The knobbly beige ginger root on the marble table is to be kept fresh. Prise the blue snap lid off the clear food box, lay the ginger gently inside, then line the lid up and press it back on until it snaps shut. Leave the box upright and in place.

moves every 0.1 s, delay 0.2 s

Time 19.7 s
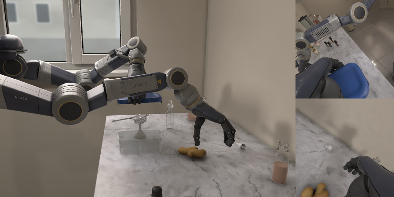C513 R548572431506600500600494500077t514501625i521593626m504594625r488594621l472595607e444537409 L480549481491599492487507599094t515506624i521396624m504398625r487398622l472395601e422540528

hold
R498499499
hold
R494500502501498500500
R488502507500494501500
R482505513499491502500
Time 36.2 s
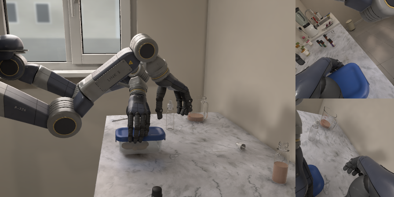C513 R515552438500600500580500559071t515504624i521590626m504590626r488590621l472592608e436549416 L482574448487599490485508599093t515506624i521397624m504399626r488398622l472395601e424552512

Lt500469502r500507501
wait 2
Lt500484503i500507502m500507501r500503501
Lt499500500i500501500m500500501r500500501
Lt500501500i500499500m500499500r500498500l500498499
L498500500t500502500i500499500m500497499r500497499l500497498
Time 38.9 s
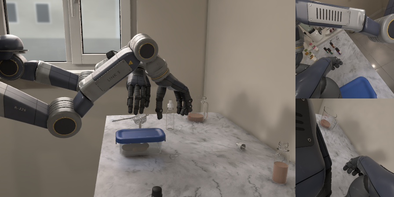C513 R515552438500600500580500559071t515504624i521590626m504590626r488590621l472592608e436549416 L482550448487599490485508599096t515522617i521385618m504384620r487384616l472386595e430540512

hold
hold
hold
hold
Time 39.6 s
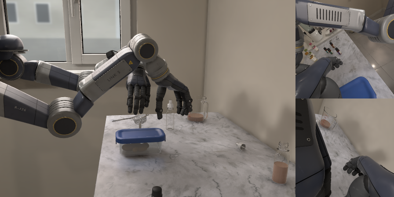C513 R515552438500600500580500559071t515504624i521590626m504590626r488590621l472592608e436549416 L482550448487599490485508599096t515522617i521385618m504384620r487384616l472386595e430540512

done
